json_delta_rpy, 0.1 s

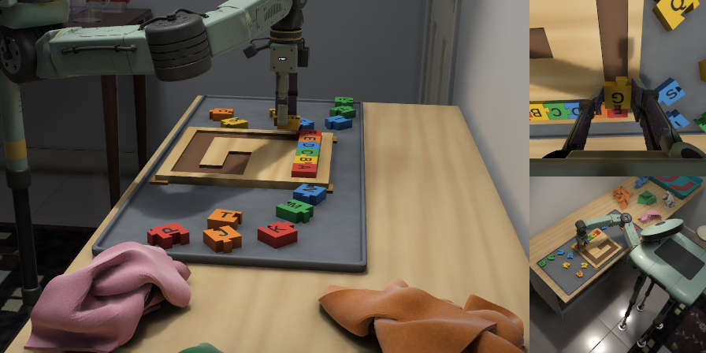R 683 154 73, 0 0 -100, 4 100 0, 42. Base. Camera 826 -1457 517, -11 93 -34, 99 12 1

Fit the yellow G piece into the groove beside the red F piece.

{"arm": {"position": {"x": 0.0, "y": -0.6, "z": -1.6}, "rotation": {"roll": -0.1, "pitch": -0.2, "yaw": 0.5}, "grip": 0.28}}
